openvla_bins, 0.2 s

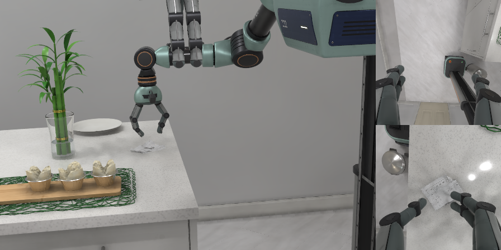R -122 16 1681, 4 97 23, -95 11 -30, 46, tips 0 -31 145, 12 31 147, -12 31 146. L -9 -107 736, 4 97 25, -12 -24 96, 126, tips 0 75 145, 12 -74 147, -12 -74 147. Camera 1415, -4 -97 -25

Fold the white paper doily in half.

124 131 127 126 100 124 71 128 130 128 128 124 128 128 125 128 128 128 128 128 128 128 255 128 128 128 128 128 128 128 128 128
